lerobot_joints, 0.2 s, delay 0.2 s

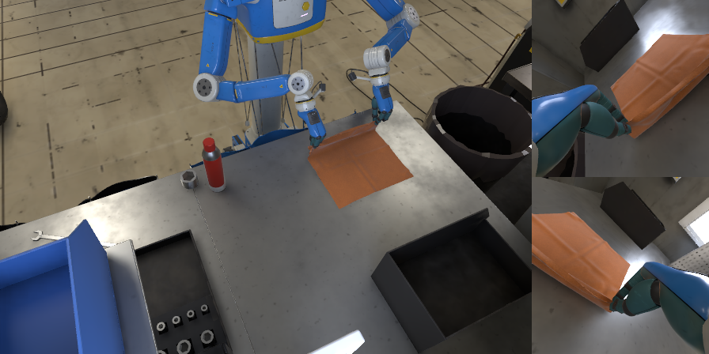R joints 24 31 -37 115 12 -88 51, 528 -109 66, 0 0 -100, 100 -2 0, 0, tips 15 39 125, 17 51 126, 7 45 62. L joints 27 45 -43 118 21 -80 57, 523 150 65, 0 0 -100, -100 2 0, 0, tips 15 -39 125, 17 -52 126, 6 -45 63. Torso joints 721. Base. Camera 1188 -585 999, -53 24 -82, 41 91 -1
{"right_j1.pos": 23.9, "right_j2.pos": 31.0, "right_j3.pos": -37.3, "right_j4.pos": 115.4, "right_j5.pos": 11.8, "right_j6.pos": -87.5, "right_j7.pos": 51.5, "right_grip.pos": 0, "right_thumb_x.pos": 14.8, "right_thumb_y.pos": 38.8, "right_thumb_z.pos": 125.4, "right_index_x.pos": 16.6, "right_index_y.pos": 51.3, "right_index_z.pos": 125.6, "right_middle_x.pos": 6.5, "right_middle_y.pos": 45.1, "right_middle_z.pos": 62.4, "left_j1.pos": 26.8, "left_j2.pos": 45.1, "left_j3.pos": -42.7, "left_j4.pos": 118.3, "left_j5.pos": 21.1, "left_j6.pos": -80.0, "left_j7.pos": 57.3, "left_grip.pos": 0, "left_thumb_x.pos": 15.1, "left_thumb_y.pos": -39.0, "left_thumb_z.pos": 125.5, "left_index_x.pos": 17.0, "left_index_y.pos": -51.9, "left_index_z.pos": 125.7, "left_middle_x.pos": 6.5, "left_middle_y.pos": -45.1, "left_middle_z.pos": 62.7, "t1.pos": 721.3, "forward.pos": 0.0, "left.pos": 0.0, "turn_left.pos": 0.0}

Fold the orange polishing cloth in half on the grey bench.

{"right_j1.pos": 33.0, "right_j2.pos": 30.1, "right_j3.pos": -33.6, "right_j4.pos": 109.4, "right_j5.pos": 17.9, "right_j6.pos": -89.7, "right_j7.pos": 47.9, "right_grip.pos": 0, "right_thumb_x.pos": 17.9, "right_thumb_y.pos": 63.2, "right_thumb_z.pos": 115.4, "right_index_x.pos": 21.6, "right_index_y.pos": 29.3, "right_index_z.pos": 115.6, "right_middle_x.pos": 6.5, "right_middle_y.pos": 45.1, "right_middle_z.pos": 62.8, "left_j1.pos": 35.8, "left_j2.pos": 43.2, "left_j3.pos": -39.1, "left_j4.pos": 111.1, "left_j5.pos": 28.7, "left_j6.pos": -82.3, "left_j7.pos": 52.6, "left_grip.pos": 0, "left_thumb_x.pos": 17.7, "left_thumb_y.pos": -64.6, "left_thumb_z.pos": 114.8, "left_index_x.pos": 20.5, "left_index_y.pos": -29.3, "left_index_z.pos": 115.1, "left_middle_x.pos": 6.5, "left_middle_y.pos": -44.4, "left_middle_z.pos": 63.2, "t1.pos": 720.9, "forward.pos": 0.0, "left.pos": -0.1, "turn_left.pos": 0.0}
